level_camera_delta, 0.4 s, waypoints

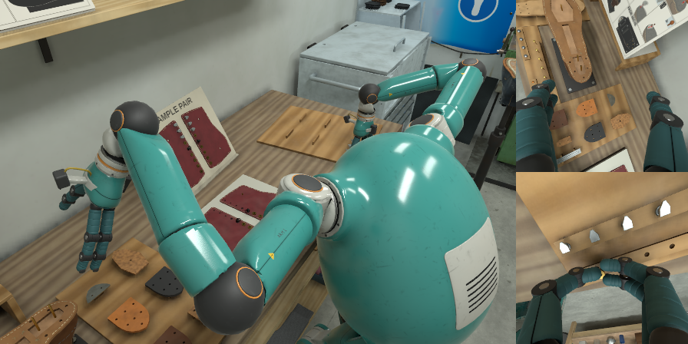R 369 766 1178, 0 100 0, 69 0 72, 0, tips 0 -10 129, 12 6 130, -12 8 130. L -319 482 489, -54 82 -18, -55 -19 81, 126, tips 0 75 145, 12 -74 147, -12 -74 147. Base. Camera 1611, 0 58 81, 100 0 0

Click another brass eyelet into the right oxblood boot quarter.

R500495500500500500501t500502500i500500500m500498500 B500500500
